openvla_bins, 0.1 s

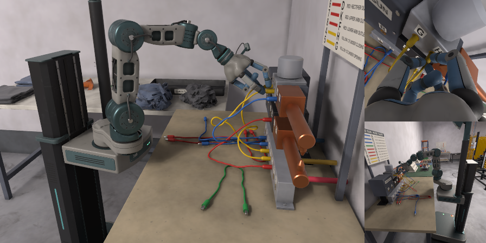R 282 -114 1122, 75 65 13, -17 37 -91, 3, tips 0 -12 158, 29 0 158, 0 10 157, 23 0 98. Base. Camera 601, -2 -93 -38

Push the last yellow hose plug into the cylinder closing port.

130 128 128 128 128 128 0 128 128 128 128 128 128 128 128 128 128 128 128 128 128 128
